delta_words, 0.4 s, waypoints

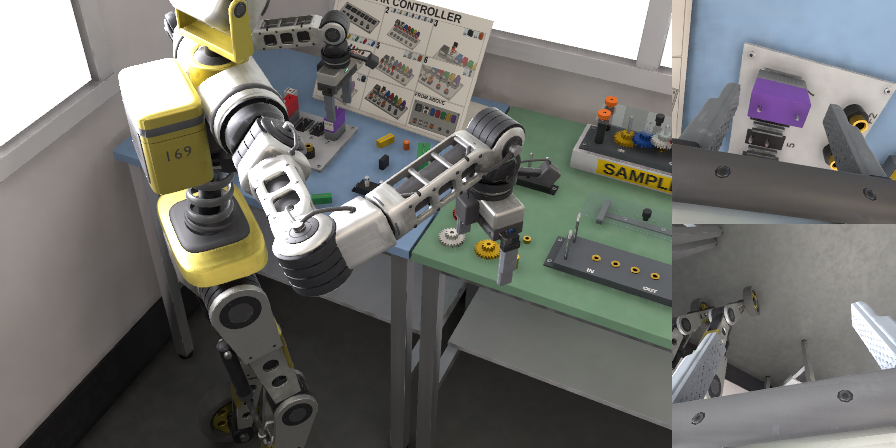R 183 880 918, 0 100 0, 38 0 -92, 110. L -39 1138 1692, 1 100 0, -46 0 -89, 73. Base. Camera 1232, -3 67 75, 100 4 0

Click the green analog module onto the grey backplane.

R right 0 L right 125 up 9 near 88 ccw 12 B500500500
